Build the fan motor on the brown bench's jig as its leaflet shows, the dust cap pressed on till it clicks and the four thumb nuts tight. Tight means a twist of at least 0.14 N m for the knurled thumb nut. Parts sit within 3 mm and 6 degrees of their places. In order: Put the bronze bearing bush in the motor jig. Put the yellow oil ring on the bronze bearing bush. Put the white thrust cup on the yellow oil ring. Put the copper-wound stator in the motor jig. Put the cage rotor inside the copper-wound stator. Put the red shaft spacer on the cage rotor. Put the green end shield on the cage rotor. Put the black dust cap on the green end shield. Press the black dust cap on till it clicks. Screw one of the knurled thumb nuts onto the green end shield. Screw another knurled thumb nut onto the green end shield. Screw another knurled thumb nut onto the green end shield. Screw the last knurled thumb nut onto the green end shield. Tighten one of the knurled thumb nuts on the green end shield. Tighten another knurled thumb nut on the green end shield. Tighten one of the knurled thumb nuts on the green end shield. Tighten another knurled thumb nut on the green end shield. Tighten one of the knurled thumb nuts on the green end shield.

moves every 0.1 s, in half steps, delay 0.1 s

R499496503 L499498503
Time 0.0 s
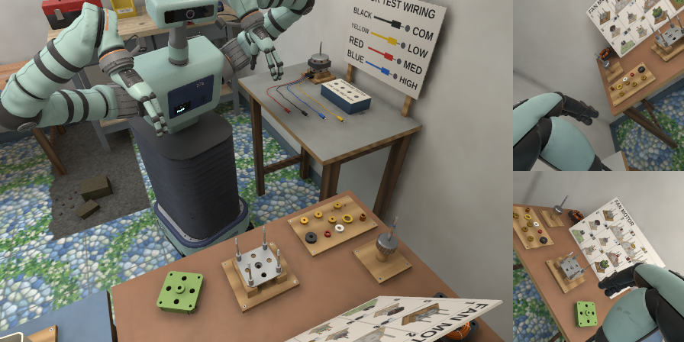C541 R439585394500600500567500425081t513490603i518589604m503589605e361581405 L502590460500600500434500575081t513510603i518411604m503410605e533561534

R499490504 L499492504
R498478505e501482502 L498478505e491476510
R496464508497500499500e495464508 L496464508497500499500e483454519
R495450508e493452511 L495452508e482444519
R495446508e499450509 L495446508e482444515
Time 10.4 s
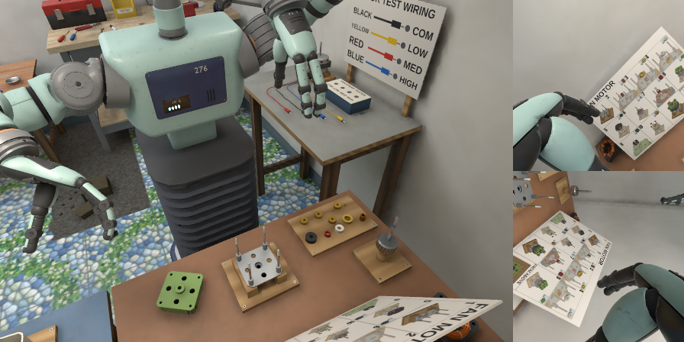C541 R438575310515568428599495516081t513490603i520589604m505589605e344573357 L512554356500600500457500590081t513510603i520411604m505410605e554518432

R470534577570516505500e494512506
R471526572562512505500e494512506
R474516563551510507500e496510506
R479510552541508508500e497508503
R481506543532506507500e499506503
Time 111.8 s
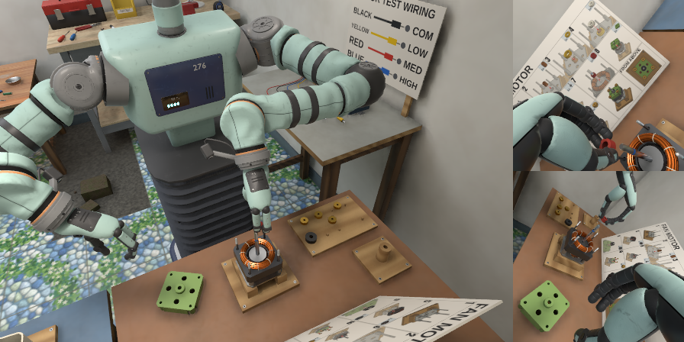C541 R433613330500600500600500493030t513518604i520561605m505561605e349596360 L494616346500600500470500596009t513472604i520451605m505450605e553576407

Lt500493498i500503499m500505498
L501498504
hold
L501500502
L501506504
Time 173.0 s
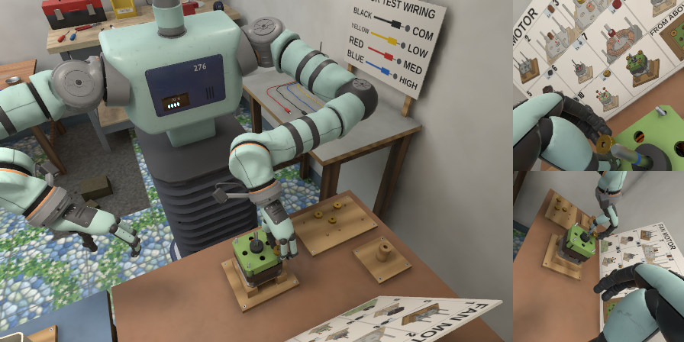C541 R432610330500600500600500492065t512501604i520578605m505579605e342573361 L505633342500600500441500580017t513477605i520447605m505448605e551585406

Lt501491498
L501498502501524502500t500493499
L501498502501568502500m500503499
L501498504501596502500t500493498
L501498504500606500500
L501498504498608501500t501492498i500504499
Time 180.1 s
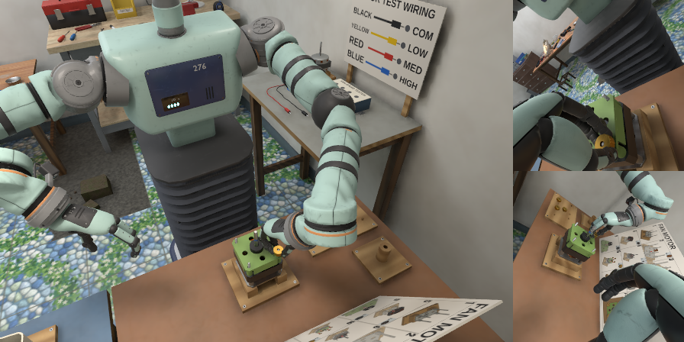C541 R432610330500600500600500492065t512501604i520578605m505579605e342573361 L505633343499600501579501439008t514471604i520451604m505450604e537584397

hold
Lt498495498i500503499m500503499
Lt498496499i500502500m500502499
hold
L497496503
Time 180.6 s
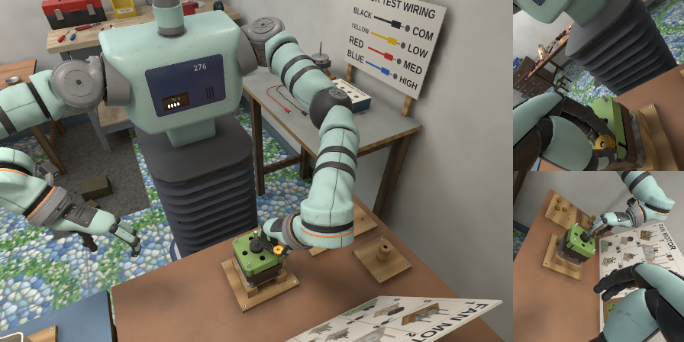C541 R432610330500600500600500492065t512501604i520578605m505579605e342573361 L505633343500600501578500438009t514472604i520451605m505450604e535584396

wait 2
Lt499493498i499502499m500503499
Lt499492498i499503499
Lt499494498i499502499
L499496503t499498500i500501500m500501500
L499496503500496500500t500501500i500499500m500499500
L499496503500490500500t500502500i500499500m500498500
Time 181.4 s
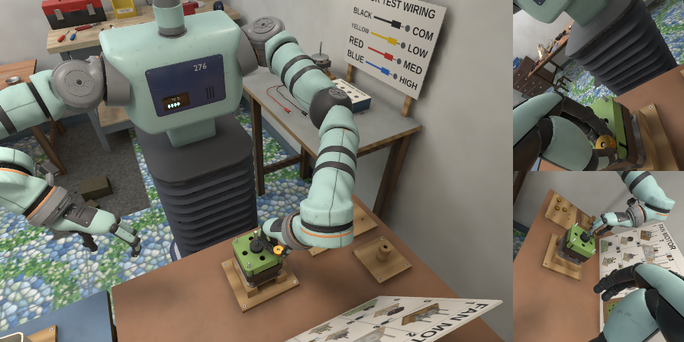C541 R432610330500600500600500492065t512501604i520578605m505579605e342573361 L505633343500600501578500438009t514472604i520451605m505451604e535584396

L499496504500478500500t499502500i500498500m500497500e515518512
L499496504500444500500t499503500i500498500m500497500
L501498504500412500500t499506500i500493500m500493500
L501498504498400501500t499507500i500493500m500490501
L501496504498396501500t499505500i500494500m500494501
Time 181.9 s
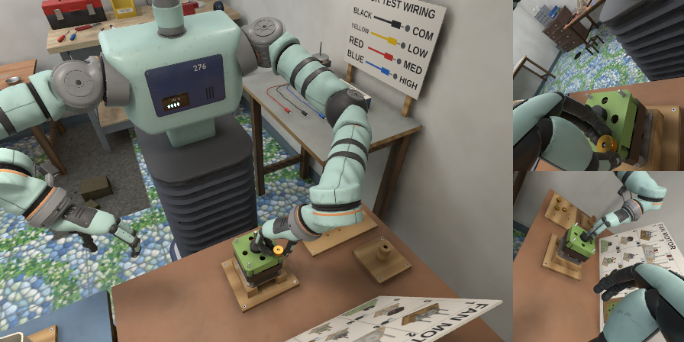C541 R432610330500600500600500492065t512501604i520578605m505579605e342573361 L504633343501600501599499485020t513477604i520446605m505445604e546589403

L501496504498396501500t500502500
L501498504499396503500
L501500504499396503500
L501498504498396501500
L499498503498398501500
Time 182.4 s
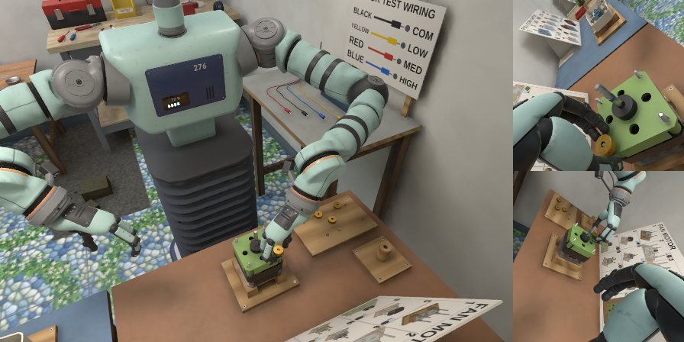C541 R432610331500600500600500492065t512501604i520578605m505579605e342573361 L505633343501600501566499575027t513481604i520441605m505441605e562589418

L497498503498398501500
L499498503500396500500
L501498502499394498500
L501496502499396496500
L501496502499404496500
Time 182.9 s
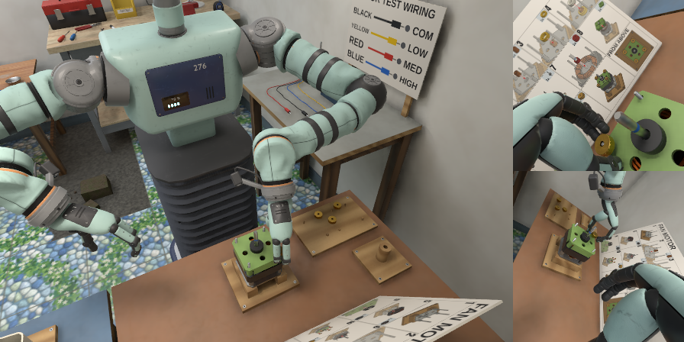C541 R432610330500600500600500492065t512501604i520578605m505579605e342573361 L505633343498600501473499596027t513481604i520441605m505441605e559586414

L501496502499440496500
L501496502
L503496503499496498500
hold
hold
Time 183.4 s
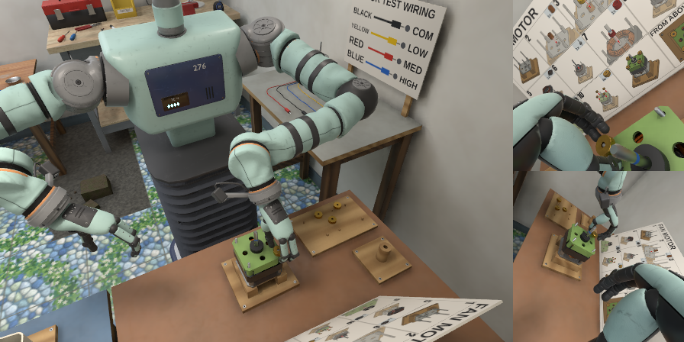C541 R432610330500600500600500492065t512501604i520578605m505579605e342573361 L505633342500600499440500580027t513481604i520441605m505441605e551584406

Lt500496500i500502500m500503500
Lt500494500i500504500m500505500
Li500504500m500505500
Lt500495500i500505500m500505500
Lt500496500i500505500m500505500
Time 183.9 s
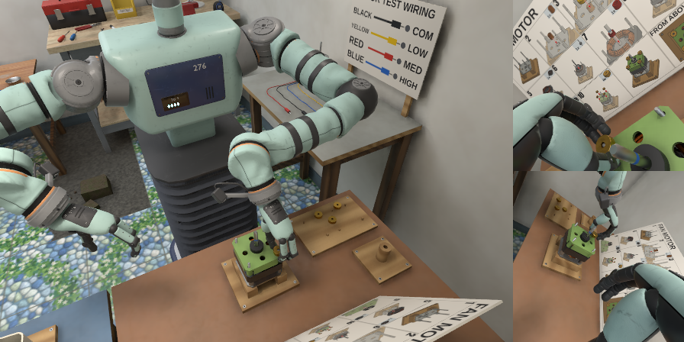C541 R432610330500600500600500492065t512501604i520578605m505579605e342573361 L505633342500600500440500580018t513476605i520445605m505445605e551584406

Lt499501500m500505500
L501498502500508500500t499499500i499500500m500501500
L499498503503546501500t500494498i499501499m500502498
L499498503503586501500t501489497i499503499m500504498
L501498504501604502500t501488496i500505498m500506497
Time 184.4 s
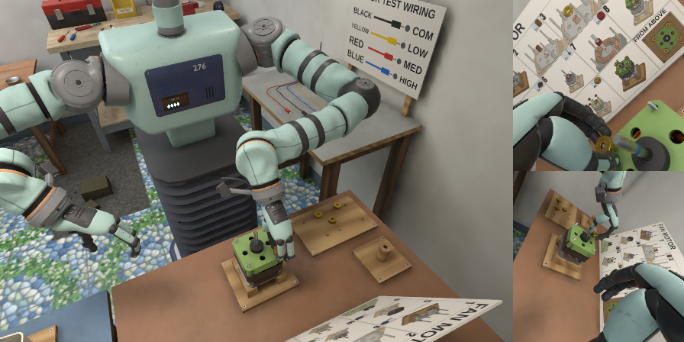C541 R432610330500600500600500492065t512501604i520578605m505579605e342573361 L504633342500600501462499592016t513475605i520447605m505447605e554585409

L501498504499606503500t501489497
L501498502499608503500
L501498502499608503500i499504499
L501496502499606503500
L500496500499606503500
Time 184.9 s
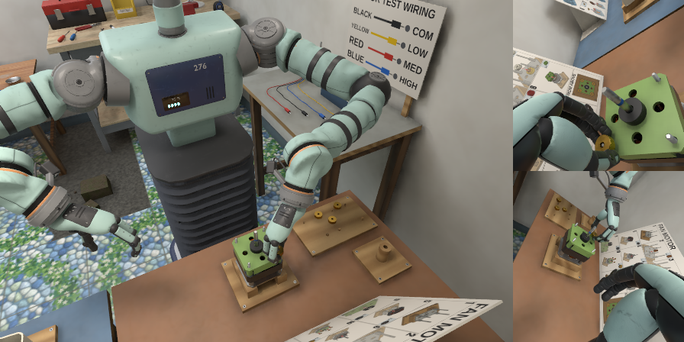C541 R432610331500600500600500492065t512501604i520578605m505579605e342573361 L504633343501600501559498581014t514474604i520448605m506447605e563587419

L500498500501608502500
L499498503501608502500
L498496501501608502500
L498496501503608501500
L497496503502608499500
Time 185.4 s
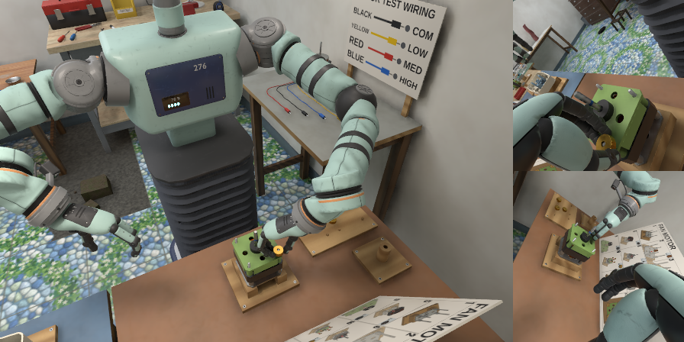C541 R432610330500600500600500492065t512501604i520578605m505579605e342573361 L505633343500600500600500502014t515474604i520448605m506448605e552589409

L497496503500600500500t498490497
L499496503500562500500
hold
L499496504501504497500t497491497i499505499
hold
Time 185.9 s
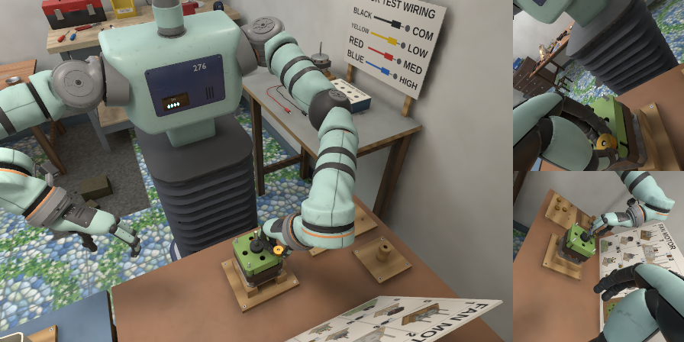C541 R432610330500600500600500492065t512501604i520578605m505579605e342573361 L504633343499600500579501438011t514473604i520448605m506450604e535585396

hold
Lt499493498i500503499m500502499
L499496503500496500500t500498500i500501500m500501500
L499496503500488500500t500501500i500499500m500499500
L499498504500476500500t500501500i500498500m500499500
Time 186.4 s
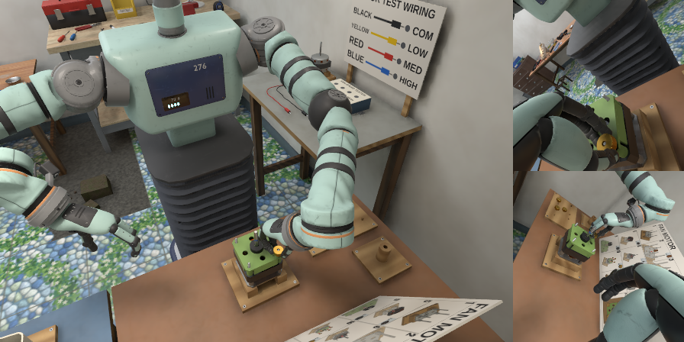C541 R432610330500600500600500492065t512501604i520578605m505579605e342573361 L504633343500600501580501440012t514474604i520448605m506449604e535585396

L501498504499444498500t500501500i500498500m500498500
L501498504499414498500t500502500i500497500m500497500
L502498506498400501500t500504500i500495500m500493500
L502496506498396501500t500505500m500494501
L501496504499396503500t500505500i500495500m500495501
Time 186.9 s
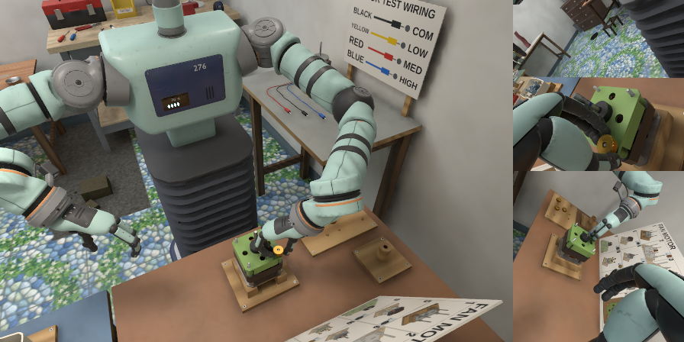C541 R432610330500600500600500492065t512501604i520578605m505579605e342573361 L504633342502600501600498505021t513478605i520444605m506445604e550589407

L501498504499396503500t500502500i500498500
L501498504498396501500
L501498502498396501500
L501498502498398501500
L501498504498398501500
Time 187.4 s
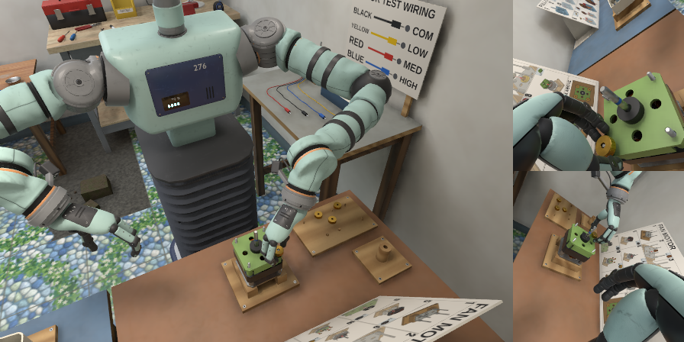C541 R432610331500600500600500492065t512501604i520578605m505579605e342573361 L504633342500600501550499587027t513481605i520441605m506441605e563586419

L501498502500396500500
L500498500499394498500
L500496500499394496500
L501496502499404496500
L501496502499440496500
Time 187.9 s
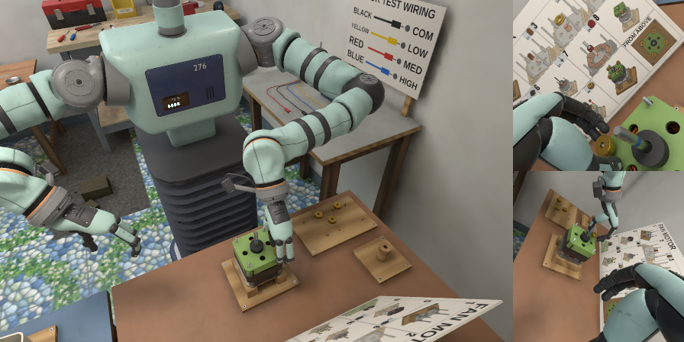C541 R432610330500600500600500492065t512501604i520578605m505579605e342573361 L504633342498600500455499589027t513481605i520441605m506441605e556584410

hold
L503496503
hold
hold
hold
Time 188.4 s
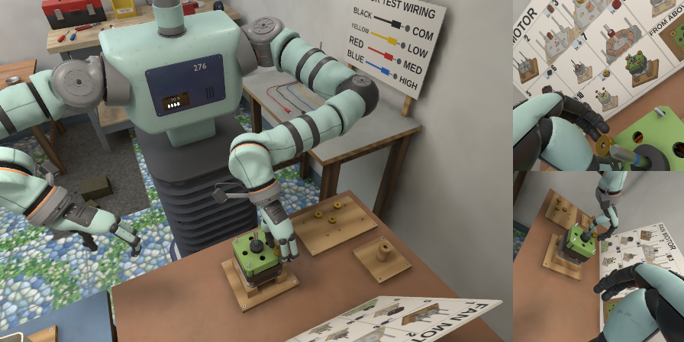C541 R432610331500600500600500492065t512501604i520578605m505579605e342573361 L505633342500600500440500580027t513481605i520441605m506441605e551582406

Lt500494500i500504500m500505500
hold
Li500505500m500505500
Lt500495500i500505500m500505500
Lt500501500i500505500m500505500
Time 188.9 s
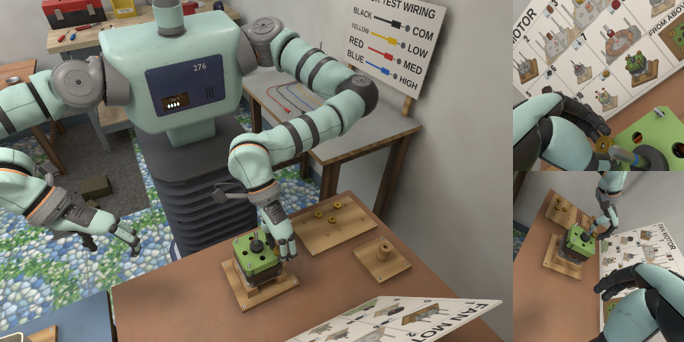C541 R432610330500600500600500492065t512501604i520578605m505579605e342573361 L505633342500600500441500580019t513476605i520445605m506446605e551582406

Li500505500m499500500
L501498502500524500500
L501500504501568502500t500493499i499501500m500503499
L502498506501596502500t500489497i499502498m500506498
L502498506500606500500t500486497i499504498m500507498
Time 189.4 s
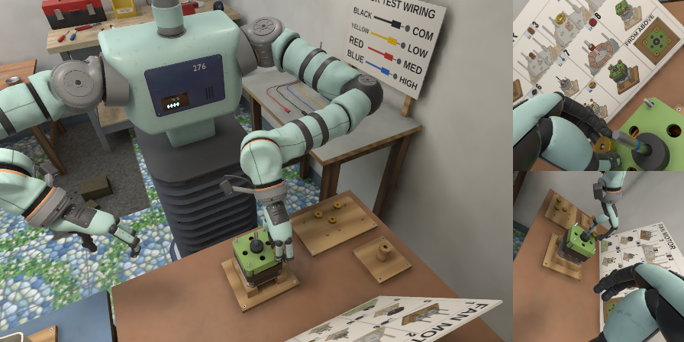C541 R432610330500600500600500492065t512501604i520578605m505579605e342573361 L504633342500600501470499596015t514476605i520449606m505447606e555584410

L503498503498608501500t499489497i499506498
L503498501499608503500m500507497
L503498501499608503500
L504498501499606503500t499492497
L504496499501606502500m500503499
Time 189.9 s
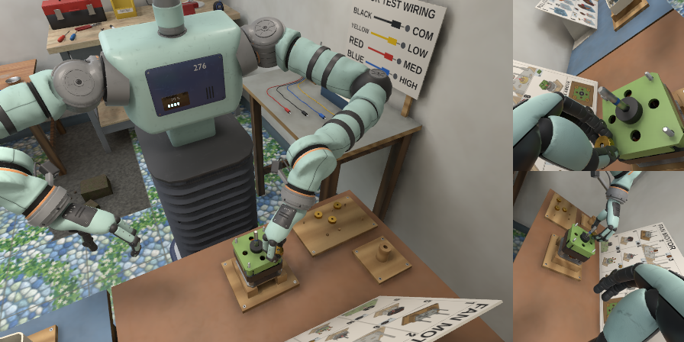C541 R432610331500600500600500492065t512501604i520578605m505579605e342573361 L504633343501600501567499575007t516471604i519452604m505451604e563585419

L502496499501608502500t497492497
L498498501501610502500m500503499
L498496501501608502500t498493498
L498496501501608502500
L496496501500608500500
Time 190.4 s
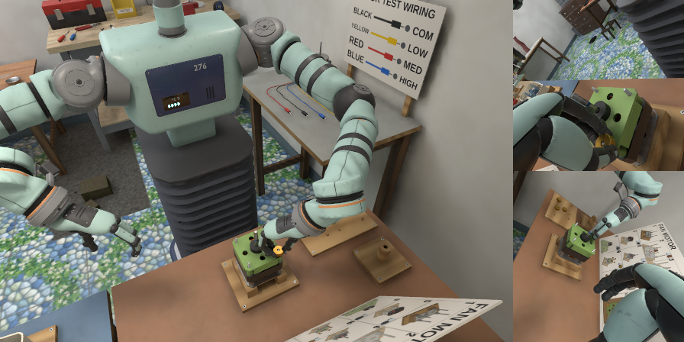C541 R432610330500600500600500492065t512501604i520578605m505579605e342573361 L505633343500600501598500482007t516470603i520450605m505451604e550588407

L497496503500584500500
L499496503501540497500
hold
L499496504499502498500
Lt496493498i499504499m500502500
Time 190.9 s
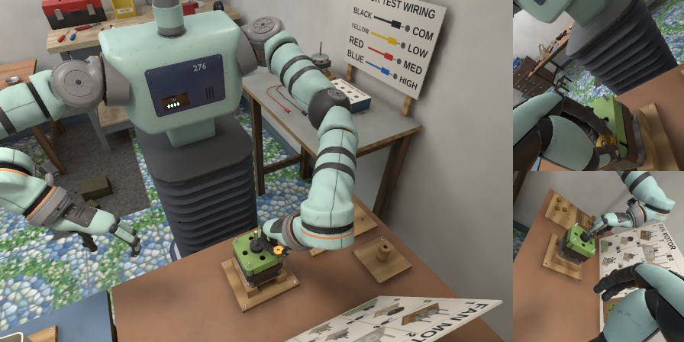C541 R432610330500600500600500492065t512501604i520578605m505579605e342573361 L505633342500600501579500438007t517470604i520450605m505452604e535584396

hold
Lt498496499i500502499m500501499
L499496504500498500500t501500500i500500499m500500499
L499498504500494500500t501501500i500499500m500499500
L499498504500486500500t501501500i500498500m500498500
L501496504500462500500t500502499i500497500m500497500e529522521
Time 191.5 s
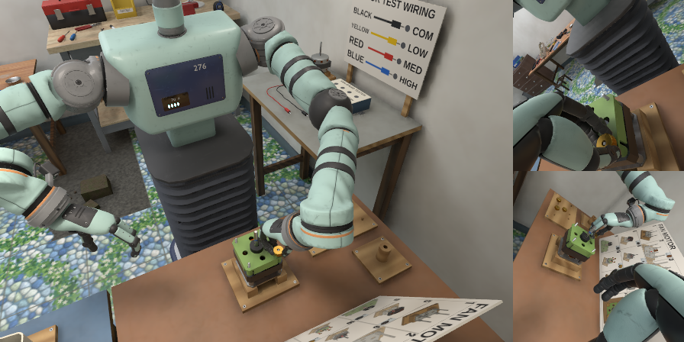C541 R432610330500600500600500492065t512501604i520578605m505579605e342573361 L504633343501600501580500440009t518472604i520449605m505451604e535584396

L501496504500426500500t499502499i500497500m500496500
L501498504498404501500t498507500i500494501m500492501
L504498505498398501500t496508501m500493501
L503496503498396501500i500495500
L501498502498396501500t497502500m500497500
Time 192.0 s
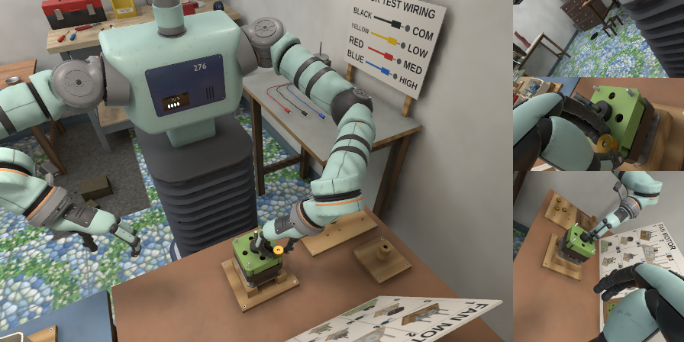C541 R432610330500600500600500492065t512501604i520578605m505579605e342573361 L504633342501600501600499495020t516477604i520445605m505445605e552591409

L499498503499396503500
L499498503499396503500t499499500
L501498504498396501500
L501498504498398501500
L499498503498398501500
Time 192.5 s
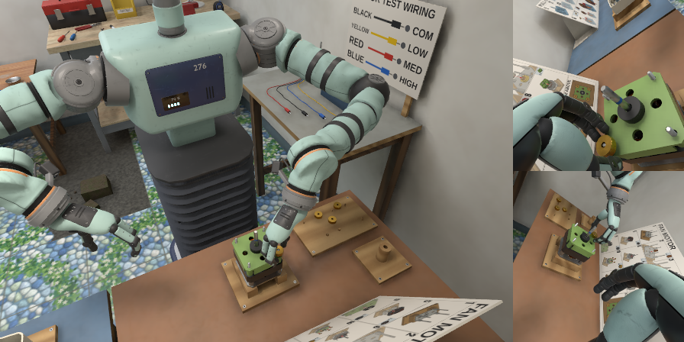C541 R432610331500600500600500492065t512501604i520578605m505579605e342573361 L505633342500600502550499587027t513481604i520441605m505441605e563587419

L499496503499396498500
L500496500499394498500
L500498500499394498500
L501496502499420496500
L501496504499464496500
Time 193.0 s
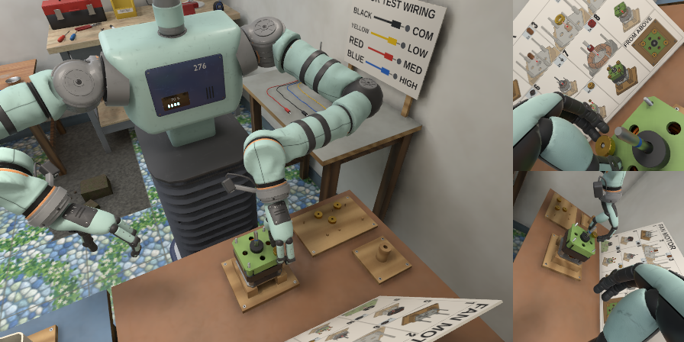C541 R432610330500600500600500492065t512501604i520578605m505579605e342573361 L505633342498600500454499589027t513480605i520441605m505441605e554586409

hold
L501498504501498497500
hold
hold
L501496502t500495500i500504500m500505500
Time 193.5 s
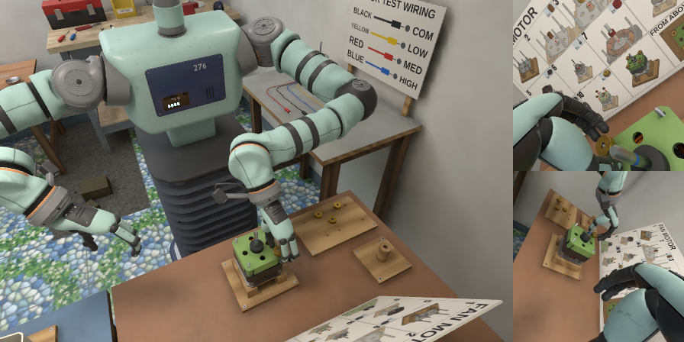C541 R432610331500600500600500492065t512501604i520578605m505579605e342573361 L505633342500600500440500580027t513480605i520441605m505441605e551585406

hold
Lt500495500i500504500
Lt500496500i500504500m500505500
Lt500501500i500504500m500505500
Li500504500
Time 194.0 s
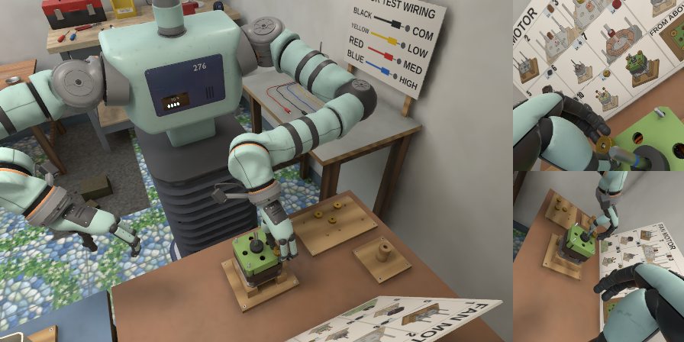C541 R432610331500600500600500492065t512501604i520578605m505579605e342573361 L505633342500600500440500580018t513476605i520445605m505446605e551585406

Li500504500m500499500
Li500505500
L499498504500524500500t500497499i499500500m500502499
L499498504500566500500t500492499i499502499m500505499
L501498504501594502500t500490497i499503498m500506498
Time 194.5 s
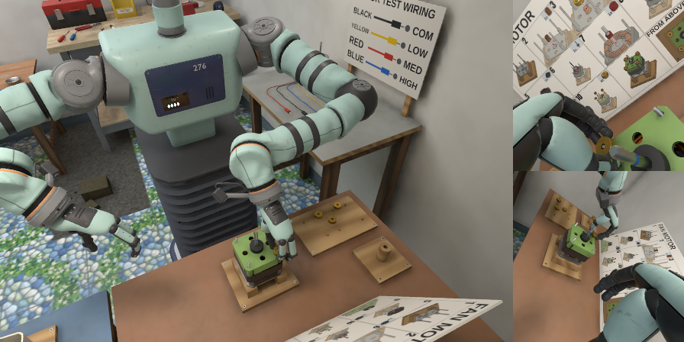C541 R432610330500600500600500492065t512501604i520578605m505579605e342573361 L505633342500600500446500584017t513478605i520449606m505447605e552585407

L501496504501604502500t500490497
L501496504498606501500t500491498i500504499m500505498
L501496502499606503500t499492498i499504499m500506498
L503496501499604503500t497492498
L504496501499604503500t498493498i499504499m500505498
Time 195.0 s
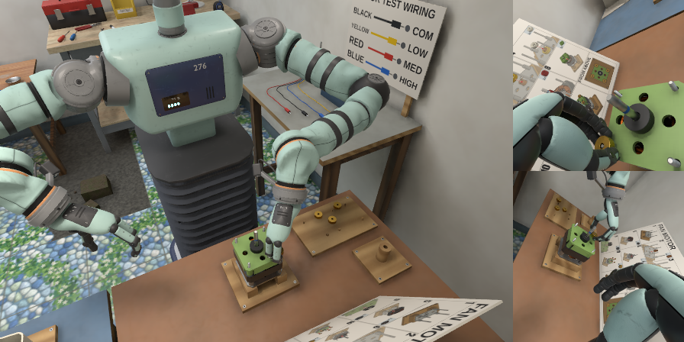C541 R432610331500600500600500492065t512501604i520578605m505579605e342573361 L504633342501600502538498592008t515471604i520451605m505450605e562587419

L502496499499580503500t496493498
L500496500499538503500m500503499
hold
Lt495492497
hold
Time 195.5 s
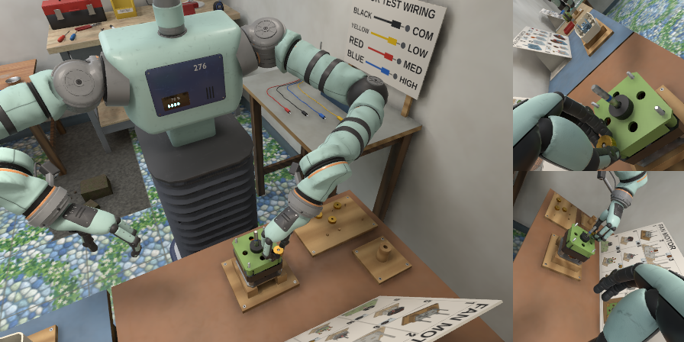C541 R432610330500600500600500492065t512501604i520578605m505579605e342573361 L504633342500600501581500558008t516472604i519451605m505452604e561588417

Lt497496499i500502500m500501500
Lt501500500i500499500m500501500
Lt500501500m500499500
Lt500501500i500498500
Lt499502500i500497500m500498500
Lt499503500i500497500m500497500
Lt497509500i500491500m500489500
Lt496509500
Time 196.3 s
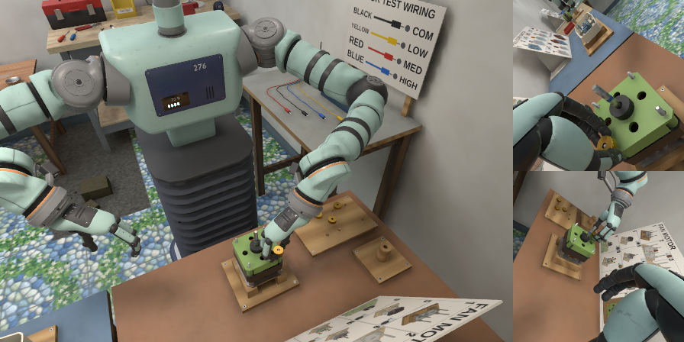C541 R432610330500600500600500492065t512501604i520578605m505579605e342573361 L504633342500600501581500558015t517476604i520447605m505449605e561588417

Lt497505500m500492500
Lt498502500i500497500
hold
Lt499500500m500499500
L501490504500492500500
L501478504500476500500
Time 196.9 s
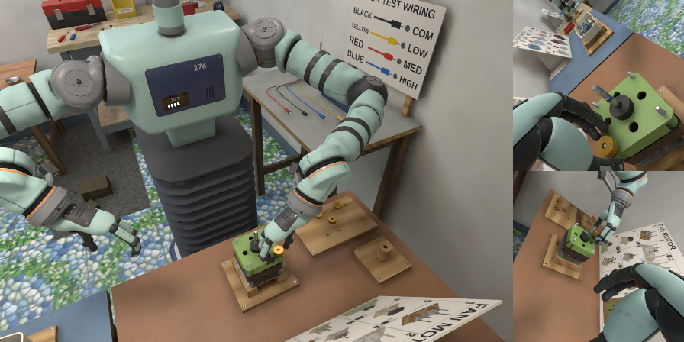C541 R432610330500600500600500492065t512501604i520578605m505579605e342573361 L504633342500600501581499558031t513483604i520439605m505439605e561588417

L501464504500458500500
L501452504500442500500
L499444504498432501500
L499442504498430501500
L512452517500434500500
